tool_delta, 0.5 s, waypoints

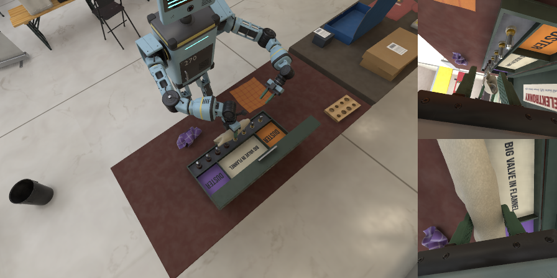R 48 1047 566, 8 99 -11, 60 -13 -79, 51. L 268 1063 809, -63 61 -48, 60 0 -80, 40. Base. Camera 2036, -8 89 45, 100 9 0

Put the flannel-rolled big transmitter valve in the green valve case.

R500500499500500500495 L500500500 B521500501
